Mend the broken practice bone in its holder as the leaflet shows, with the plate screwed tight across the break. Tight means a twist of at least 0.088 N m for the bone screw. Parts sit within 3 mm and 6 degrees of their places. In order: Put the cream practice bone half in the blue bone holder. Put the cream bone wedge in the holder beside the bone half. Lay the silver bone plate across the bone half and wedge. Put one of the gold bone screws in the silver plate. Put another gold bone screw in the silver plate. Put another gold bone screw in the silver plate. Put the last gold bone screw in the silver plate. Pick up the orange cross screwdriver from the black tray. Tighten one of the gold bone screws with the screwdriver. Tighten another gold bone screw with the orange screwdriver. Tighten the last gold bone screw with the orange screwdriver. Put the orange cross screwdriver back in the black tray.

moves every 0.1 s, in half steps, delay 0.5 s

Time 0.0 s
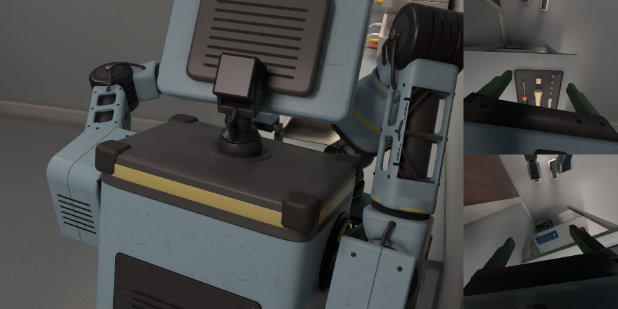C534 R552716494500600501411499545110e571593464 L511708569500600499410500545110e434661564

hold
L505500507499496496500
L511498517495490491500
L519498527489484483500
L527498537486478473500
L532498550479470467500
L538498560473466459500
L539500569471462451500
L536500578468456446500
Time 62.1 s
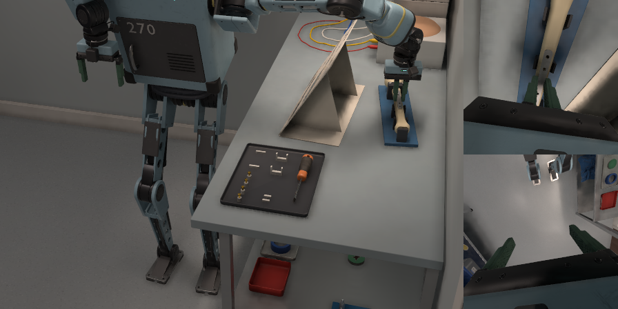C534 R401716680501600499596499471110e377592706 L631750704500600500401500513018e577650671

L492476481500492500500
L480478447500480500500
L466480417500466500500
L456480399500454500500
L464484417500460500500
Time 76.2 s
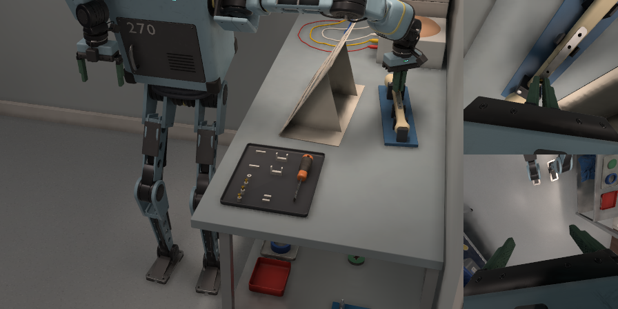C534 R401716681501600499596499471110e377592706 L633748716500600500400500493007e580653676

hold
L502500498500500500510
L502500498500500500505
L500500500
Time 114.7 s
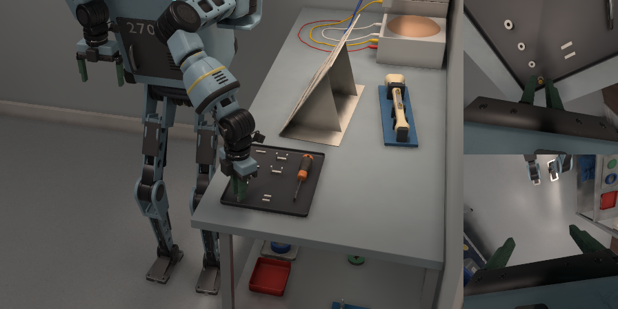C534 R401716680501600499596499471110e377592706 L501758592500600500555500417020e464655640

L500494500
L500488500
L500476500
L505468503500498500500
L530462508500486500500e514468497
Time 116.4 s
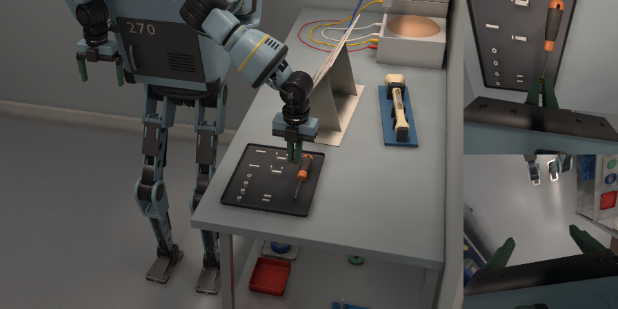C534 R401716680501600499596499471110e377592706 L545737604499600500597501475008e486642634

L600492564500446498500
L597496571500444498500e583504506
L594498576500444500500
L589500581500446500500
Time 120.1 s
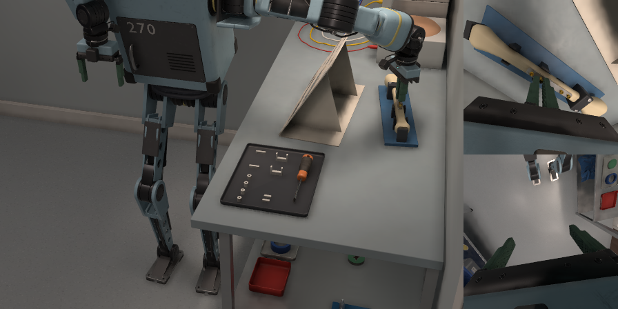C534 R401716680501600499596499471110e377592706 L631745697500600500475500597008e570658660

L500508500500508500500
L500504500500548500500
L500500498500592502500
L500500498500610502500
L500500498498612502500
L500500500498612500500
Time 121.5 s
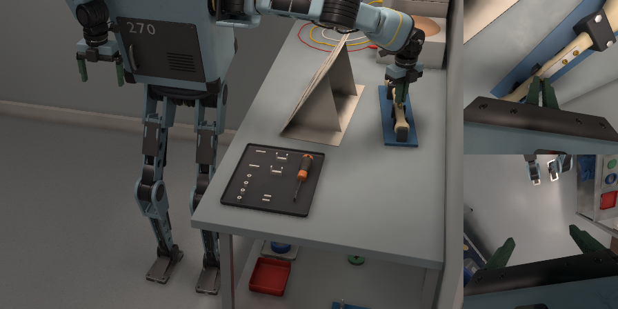C534 R401716680501600499596499471110e377592706 L631747697500600500596500527008e572655663

L500500500500614500500
L500500500500614500500
L500500500500614500500
L500500500500614500500
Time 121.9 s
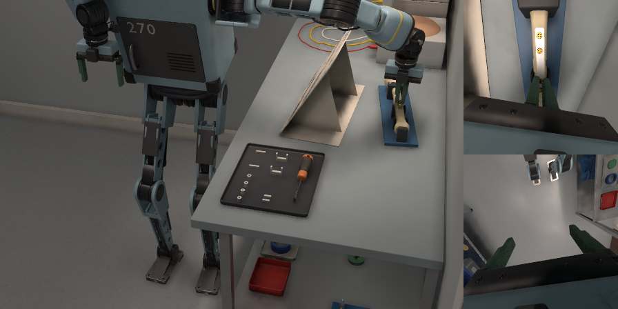C534 R401716680501600499596499471110e377592706 L631747697500600500583500444008e572654664

L500500500500614500500
L502500500500614500500
L502502500500614500500
L502502500500614500500
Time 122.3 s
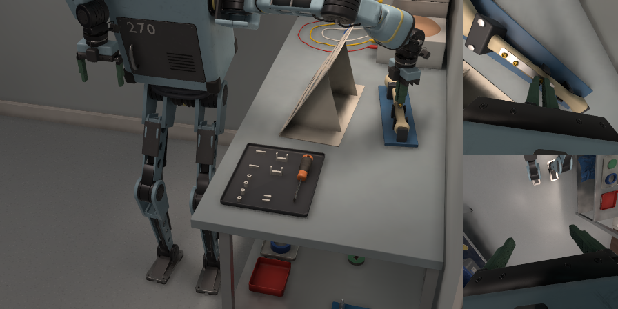C534 R401716680501600499596499471110e377592706 L631747697500600500510500401008e573651665

L502500500500612500500
L502500498502612500500
L502500498500612500500
L502500498500612500500
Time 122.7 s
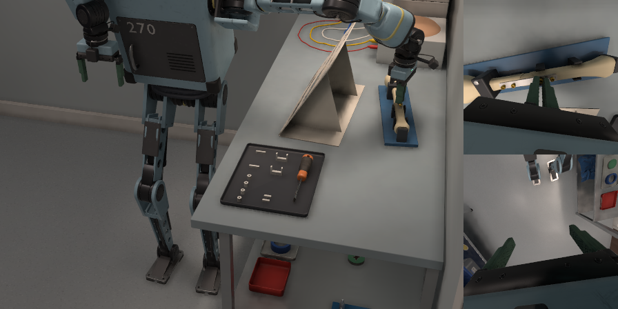C534 R401716681501600499596499471110e377592706 L630747697500600500430500428008e574649667

L502502500500606500500
L500500500500566500500
hold
hold
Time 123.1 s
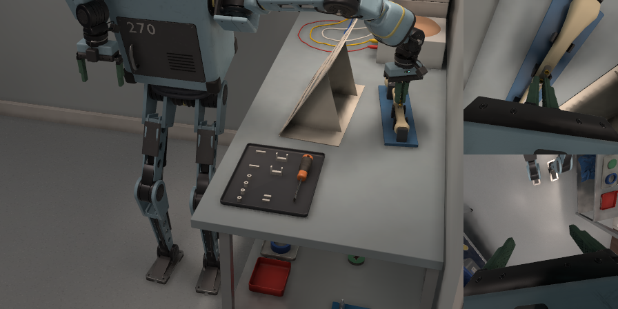C534 R401716681501600499596499471110e377592706 L631748697500600500400500506008e575647669

hold
L500500500500500502510
L500500500500502502505
L500502500500500500500
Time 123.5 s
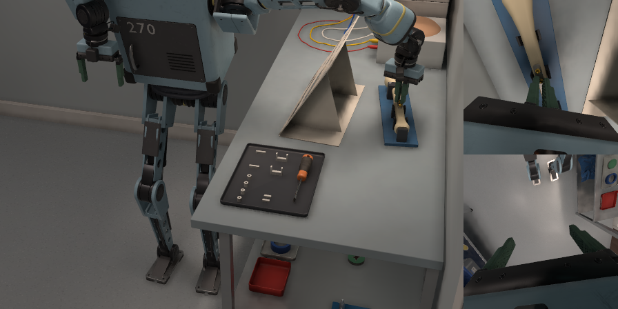C534 R401716681501600499596499471110e377592706 L631748697500600500422501563008e575645670

hold
L500492500
L500480500
L490476482
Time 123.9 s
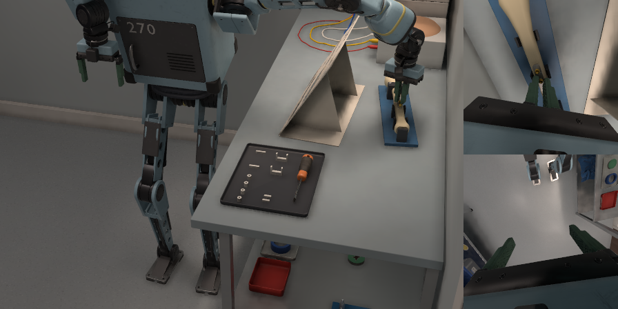C534 R401716680501600499596499471110e377592706 L631748697500600500422500563018e575645671

L476480448500496500500
L462482418500492500500
L452482399500490500500
L449482394500490500533
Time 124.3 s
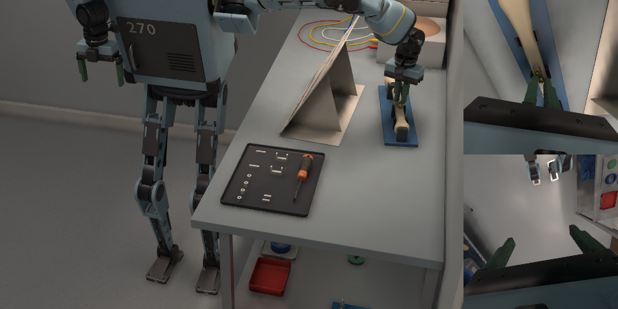C534 R401716680501600499596499471110e377592706 L631746697500600500422500563013e575644670

L447482394500490500500
L445482397500488500500
L443482395500488500500
L437484398500490500500
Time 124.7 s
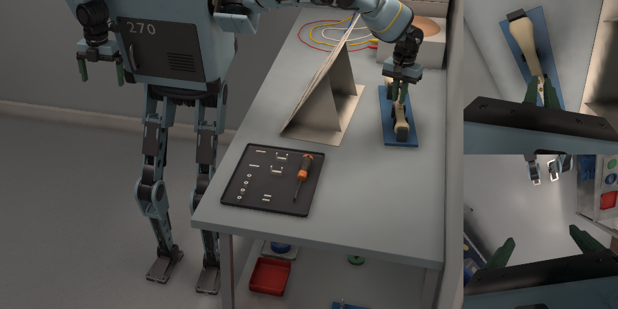C534 R401716681500600499596499471110e377592706 L625742684500600500420500560013e566638661

L430486402500490502500
L422490411500488502500
L410498424500488500500
L401506442498490500500
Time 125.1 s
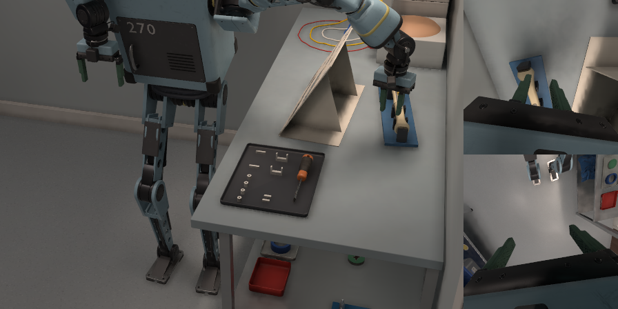C534 R401716681500600499596499471110e377592706 L613738660501600500415501552046e551633650

L392512460498490500500e414490478
L387520475500488500500e413492482
L383526486500488500500
L392524490500490500500
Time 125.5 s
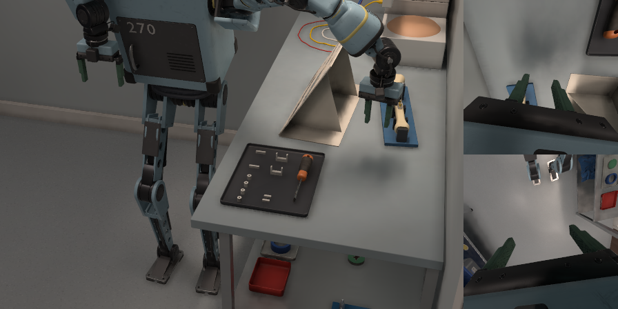C534 R401716680500600499596499471110e377592706 L596735639500600500411500545046e534631641

L404526496500490500500
L424520496500490502500
L444514497500492502500
L469508498500494500500
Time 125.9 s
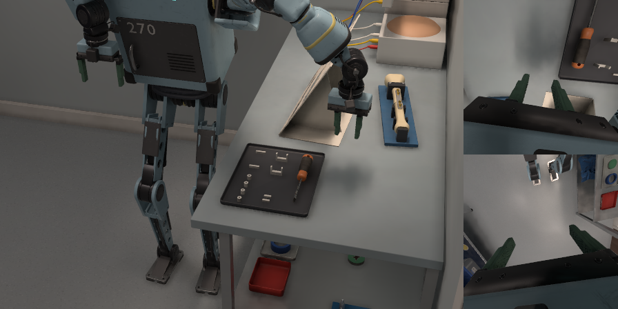C534 R401715680500600499596499471110e377592706 L572738631500600500407500537046e515628637

L488502500
hold
hold
L502512500
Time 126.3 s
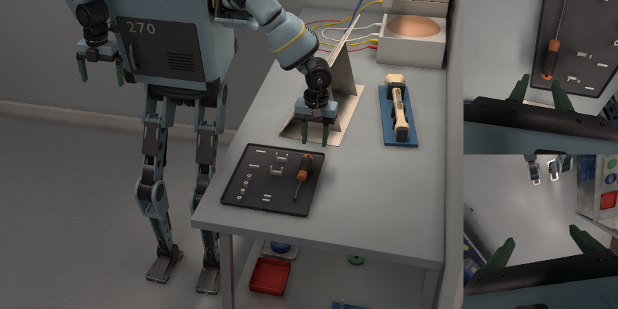C534 R401716680501600499596499471110e377592706 L552743630500600500404500529046e504628637

L502526502
L504542501500502500500
L504552501
L502554502
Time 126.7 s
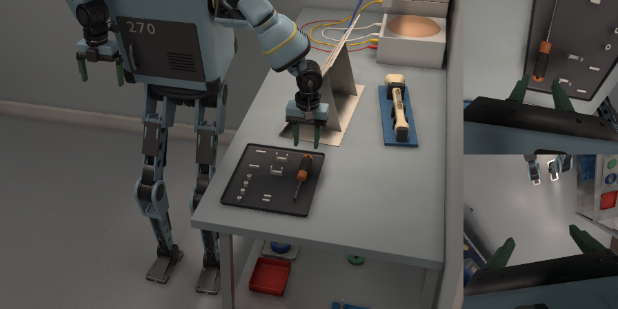C534 R401716680501600499596499471110e377592706 L549744630500600500404500528046e502628637

L500544500e508538486
L500534500e498534488
L498524500e492530491
L500516500e489524494
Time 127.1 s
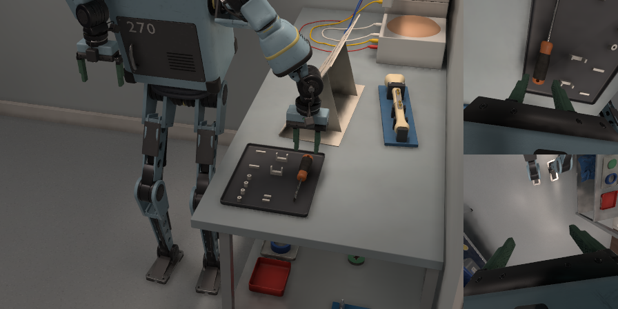C534 R401716680501600499596499471110e377592706 L550751630500600500404500528046e507634634

L500512500e487522494
L500508500e485520495
L500504500e487514496
L500502500e496506499
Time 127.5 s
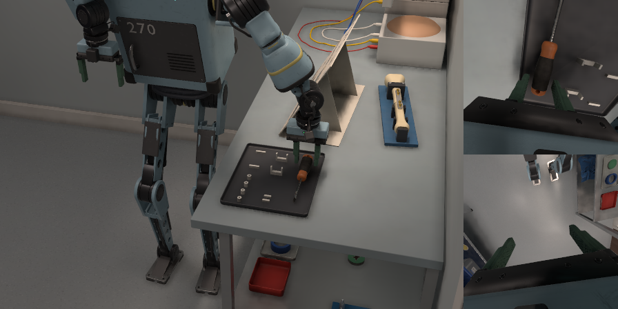C534 R401716680501600499596499471110e377592706 L550760630500600500404500528046e507641632

Le500502500
hold
L500500500500500500497
L500500500500500500496
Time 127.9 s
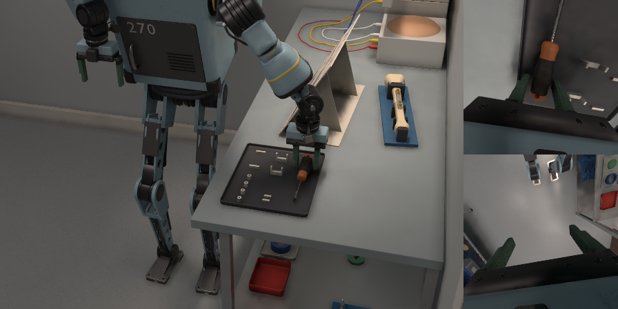C534 R401716680501600499596499471110e377592706 L550763630500600500404500528046e504645631

L500500500500500500497
hold
L500500500500500500497
hold
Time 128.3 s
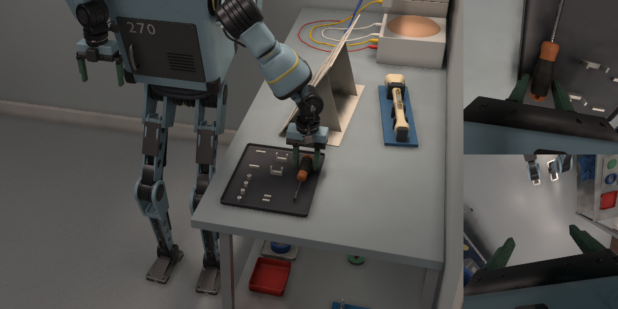C534 R401716681501600499596499471110e377592706 L550763630500600500404500528046e504646631

L500500500500500500497
hold
L500500500500500500497
hold
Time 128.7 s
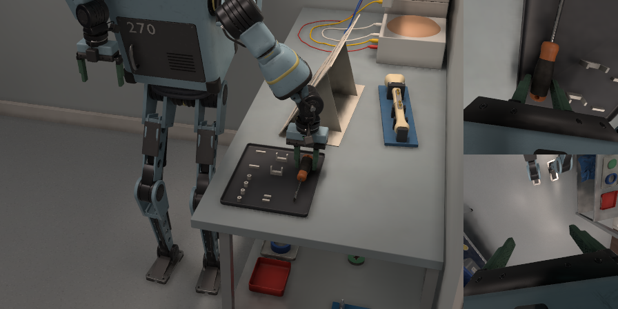C534 R401716680501600499596499471110e377592706 L550763630500600500404500528036e504646631

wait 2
L500492498506500499500
L499482496512500498500
L496472489517500495500
L494466481523500493500
L492458471527500491500
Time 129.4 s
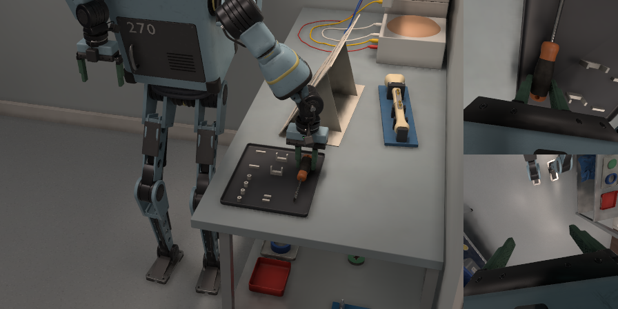C534 R401716680501600499596499471110e377592706 L550763630500600500404500528033e504646631

L490454467531500490500
L489454463533500490500
L488456460533500490500
L488456458531500490500
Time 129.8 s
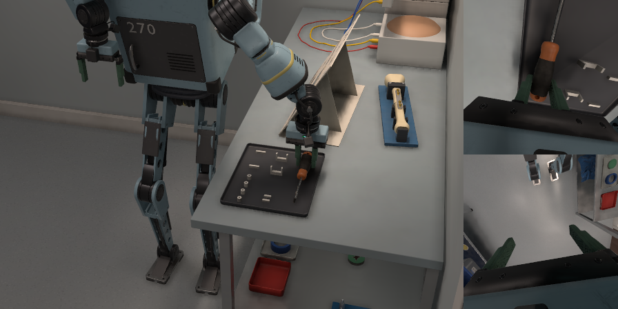C534 R401716681501600499596499471110e377592706 L550758628503599510404500529033e494648631

L488458458525500491500
L487458456513498495500
L485456456500498500500
L487456452487500505500
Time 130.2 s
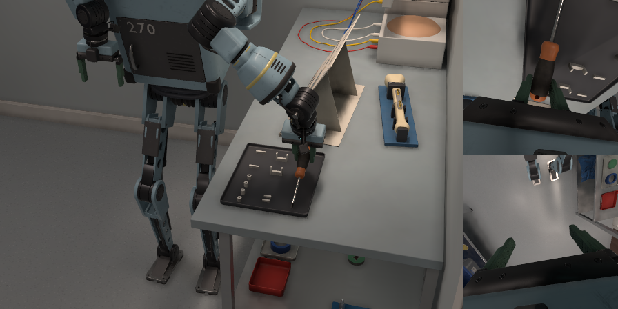C534 R401716680501600499596499471110e377592706 L548748621510594534404500529033e484655632

L484460450477500508500
L484462448473500509500
L483466446473500507500
L483472444475500507497
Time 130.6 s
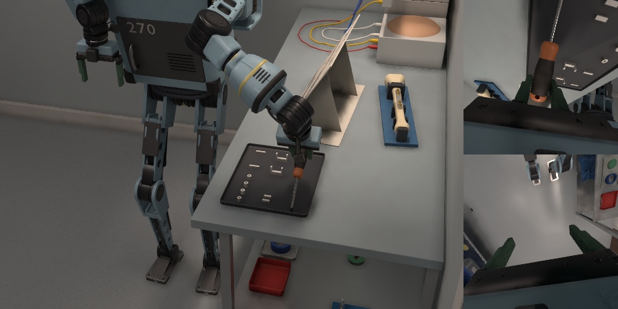C534 R401716680501600499596499471110e377592706 L545739612514587548404500528033e484657632

L483476442475500507508
L485484442475500509500
L485488442473500509500
L483494446477500507500
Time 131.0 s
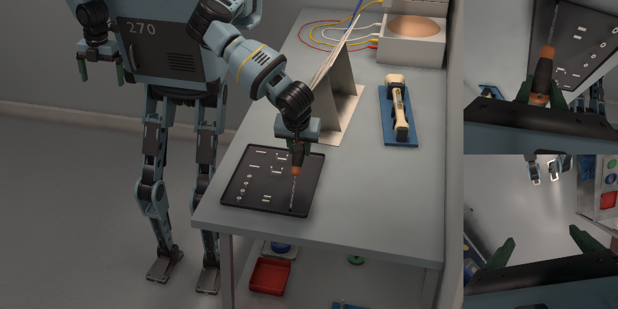C534 R401716680501600499596499471110e377592706 L541729601510594533404500528032e485648633

L484496450478500504500
L488500461485500505500
L493502473489500504500
L497502486
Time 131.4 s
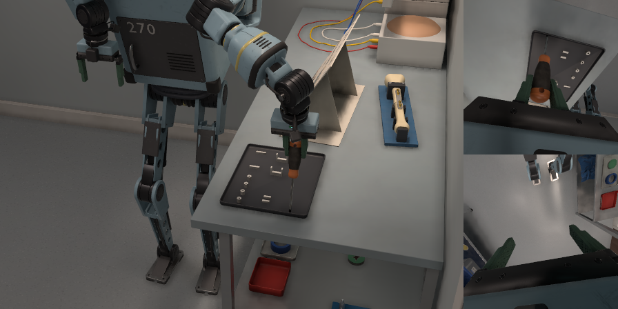C534 R401716681501600499596499471110e377592706 L538725588504599515404499528032e487643633

hold
hold
hold
L500502500498500498490
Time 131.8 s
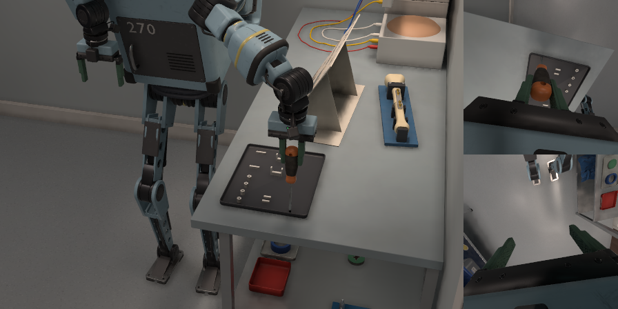C534 R401716680501600499596499471110e377592706 L535724578500600502404500528032e488643633

L500498500
L500486498
L502472500500498500500
L514458510498478500500
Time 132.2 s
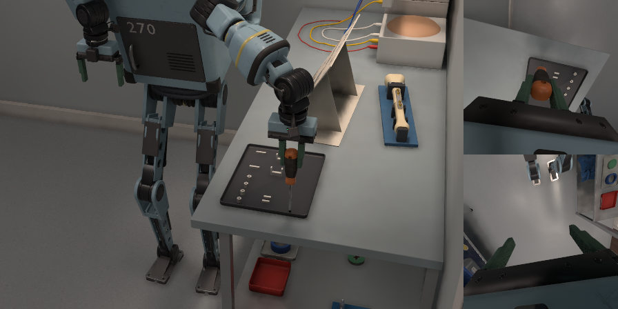C534 R401716681501600499596499471110e377592706 L535724577500600500404499528031e488643633

L532452526498454500500
L550450547500434500500e506464511
L564448565502418500500e510464510
L568454578500412500500e510470508
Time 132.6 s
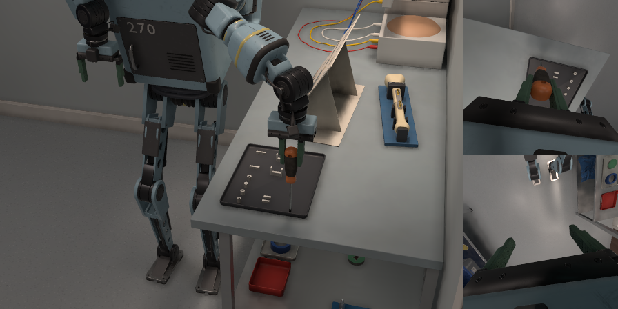C534 R401716680501600499596499471110e377592706 L535721577500600500404500528031e487641634

L569464584500412500500e508476509
L570470588500412500500e513482506
L568474591500412500500e521482504
L568480591502412500500
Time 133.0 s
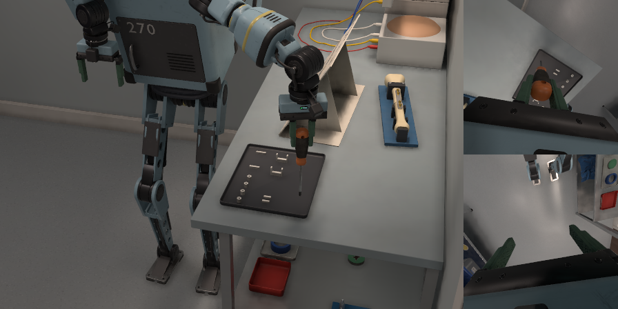C534 R401716680501600499596499471110e377592706 L545710587500600500402500480031e488633636

L569482593502412500500
L567482593500414500500
L565484593500414500500
L567488595500412500500
